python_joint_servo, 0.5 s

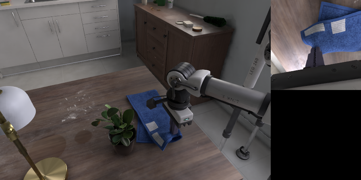R joints -61 92 90 121 88 89 121, 654 -1 825, 0 0 -100, -2 -100 0, 3. Torso joints 563. Camera 914 356 1321, -26 -76 -60, -94 35 -3
arm.servo_j([-1.058, 1.606, 1.578, 2.119, 1.542, 1.545, 2.105])
arm.gripper.move(0.003)
torso.move(0.563)

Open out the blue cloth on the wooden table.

arm.servo_j([-1.170, 1.562, 1.668, 2.103, 1.626, 1.491, 2.213])
arm.gripper.move(0.000)
